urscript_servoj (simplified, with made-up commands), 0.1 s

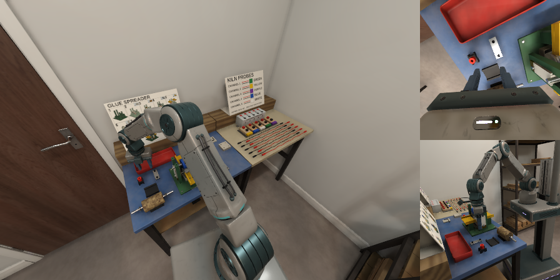R joints -15 43 24 86 -20 55 51, 564 293 933, 1 0 -100, -11 -99 0, 45. Torso joints 524. Base. Camera 3 122 1543, 71 -25 -66, -34 -94 0
servoj([-0.2591, 0.7567, 0.4124, 1.4928, -0.3463, 0.9592, 0.8835])
rq_move(150)
set_torso([0.524])
set_base([0.000, 0.000, 0.0000])

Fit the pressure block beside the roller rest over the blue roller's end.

servoj([-0.3192, 0.8831, 0.4320, 1.3944, -0.4160, 0.9454, 0.7500])
set_base([0.000, 0.000, 0.0001])
